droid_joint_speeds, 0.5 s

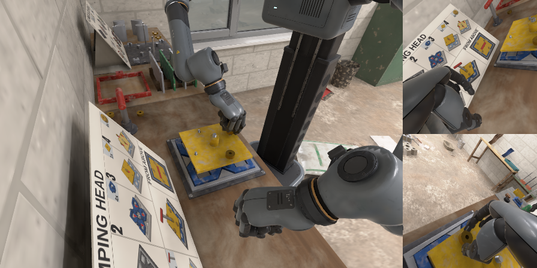R joints 73 38 -98 81 -57 34 117, 470 64 865, 0 -2 -100, -10 100 -2, 9, tips 14 29 123, 25 64 124, 6 45 64, -13 42 57. L joints 68 55 -100 40 -20 52 93, 687 327 915, 0 0 -100, -57 82 0, 24, tips 17 -19 124, 26 -74 125, 6 -44 75, -13 -41 66. Torso joints 710. Camera 906 402 1324, -51 -55 -66, -75 66 2

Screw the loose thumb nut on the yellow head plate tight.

[1.19, -0.45, -1.35, 0.44, 0.19, -1.34, 1.89, 1.00, 0.000, 0.000, 0.000, 0.000, 0.000, 0.000, 0.000, 0.000, 0.000, 0.000, 0.000, 0.000, 0.01, 0.03, 0.00, 0.04, -0.01, 0.00, 0.01, 0.75, 0.000, 0.000, 0.000, 0.000, 0.000, 0.000, 0.000, 0.000, 0.000, 0.000, 0.000, 0.000, -0.008]
